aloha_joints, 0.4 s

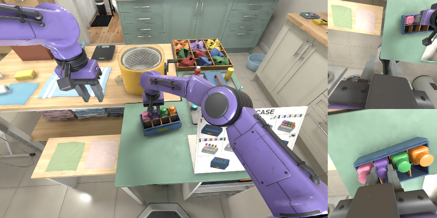R joints 100 -17 37 44 -17 -75 56, 583 49 92, 0 0 -100, 12 -99 0, 27. L joints 170 16 13 110 2 -76 40, 448 226 351, 0 0 -100, 0 -100 0, 35. Torso joints 791. Base. Head 0 52. Camera 125 0 700, 62 0 -79, 0 -100 0
[2.965, 0.276, 0.222, 1.919, 0.039, -1.328, 0.701, 0.37, 1.742, -0.292, 0.640, 0.764, -0.302, -1.304, 0.985, 0.29, 0.791, 0.000, 0.000, 0.000, 0.000, 0.907]

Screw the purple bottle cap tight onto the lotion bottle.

[2.964, 0.276, 0.222, 1.919, 0.039, -1.328, 0.701, 0.37, 1.744, -0.286, 0.643, 0.771, -0.304, -1.294, 0.975, 0.45, 0.791, 0.000, 0.000, 0.000, 0.002, 0.908]
